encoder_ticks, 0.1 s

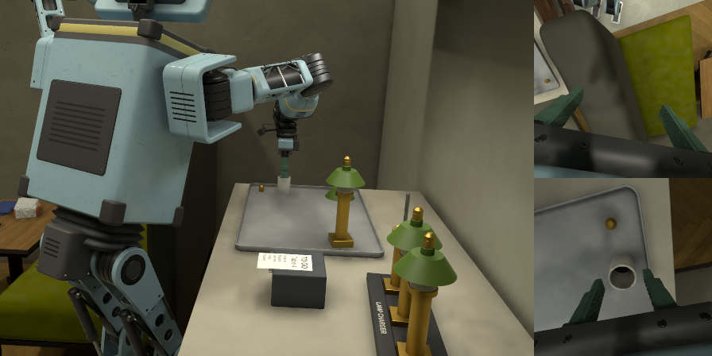R joints 118 20 -126 76 -72 61 -71, 562 -156 897, 1 0 -100, 86 50 0, 56. L joints 4 139 37 119 138 -79 46, 353 249 1213, 0 0 -100, 0 100 0, 110. Torso joints 470. Base. Camera -955 -1035 1382, 81 51 -28, 54 -84 4
3388,2273,611,2918,1231,2740,1239,56,2092,3630,2465,3399,3618,1151,2576,110,470,0,0,2048

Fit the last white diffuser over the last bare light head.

3381,2271,609,2914,1227,2735,1239,56,2093,3630,2465,3399,3618,1151,2576,110,470,0,0,2048
